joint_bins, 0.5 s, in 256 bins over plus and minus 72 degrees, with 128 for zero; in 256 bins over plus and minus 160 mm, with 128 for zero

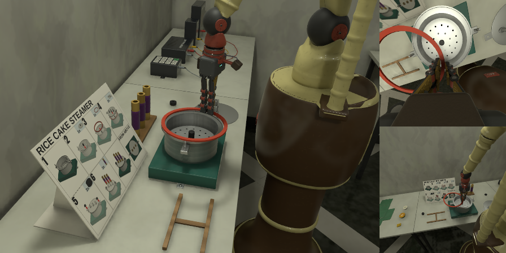R joints -33 0 36 119 2 25 43, 352 211 229, -1 1 -100, -20 -98 -1, 12. Torso joints 335. Base. Camera 141 1211 760, 22 -83 -51, -95 -30 6

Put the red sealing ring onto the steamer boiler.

148 126 131 132 128 123 121 0 128 128 128 128
